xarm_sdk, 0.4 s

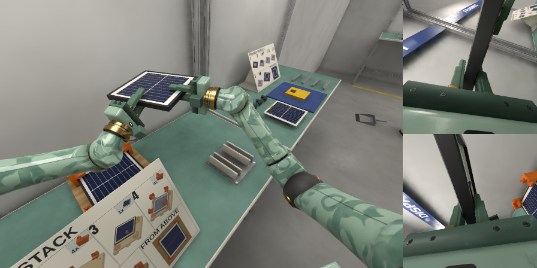R 625 -67 364, 61 79 -2, 1 -3 -100, 18. L 615 33 367, 77 -55 33, 24 -23 -94, 19. Base. Camera 120 -22 616, 72 -20 -66, -26 -96 0
right.set_servo_cartesian([625.4, -66.5, 363.9, -91.0, -1.8, -37.4])
right.set_gripper_position(137)
left.set_servo_cartesian([615.2, 32.9, 366.6, -70.8, -2.5, -126.6])
left.set_gripper_position(148)
base.move(0.0, 0.0, 0.0)

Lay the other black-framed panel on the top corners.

right.set_servo_cartesian([624.5, -65.0, 365.2, -90.4, -0.3, -36.9])
right.set_gripper_position(431)
left.set_servo_cartesian([615.0, 32.4, 368.0, -70.0, -2.6, -126.6])
left.set_gripper_position(0)
